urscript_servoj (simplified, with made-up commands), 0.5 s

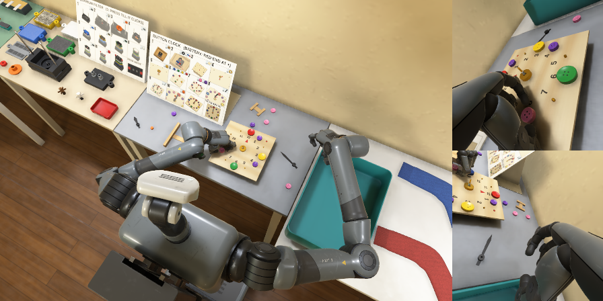R joints 39 63 -33 101 85 -64 -19, 611 -235 145, -1 -1 -100, 60 80 -1, 18, tips 17 22 108, 26 70 109, 6 44 75, -13 41 67. L joints 5 40 -29 127 35 -68 6, 478 130 41, 0 0 -100, -76 65 0, 19, tips 17 -22 108, 26 -70 109, 6 -44 70, -13 -40 64. Torso joints 608. Base. Camera -41 -221 1283, 38 24 -89, 48 -88 -4
right: servoj([0.6751, 1.1074, -0.5825, 1.7620, 1.4842, -1.1090, -0.3344])
right: rq_move(207)
right: set_thumb([0.017, 0.022, 0.108])
right: set_index([0.026, 0.070, 0.109])
right: set_middle([0.006, 0.044, 0.075])
right: set_ring([-0.013, 0.041, 0.067])
left: servoj([0.0852, 0.7033, -0.5031, 2.2124, 0.6112, -1.1897, 0.1065])
left: rq_move(205)
left: set_thumb([0.017, -0.022, 0.108])
left: set_index([0.026, -0.070, 0.109])
left: set_middle([0.006, -0.044, 0.070])
left: set_ring([-0.013, -0.040, 0.064])
set_torso([0.608])
set_base([0.000, 0.000, 0.0000])

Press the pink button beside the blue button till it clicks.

right: rq_move(206)
right: set_middle([0.006, 0.044, 0.074])
right: set_ring([-0.013, 0.041, 0.066])
left: servoj([0.0380, 0.7441, -0.4556, 2.2759, 0.6436, -1.2015, 0.1003])
left: rq_move(206)
left: set_index([0.026, -0.071, 0.108])
left: set_middle([0.006, -0.044, 0.074])
left: set_ring([-0.013, -0.040, 0.067])
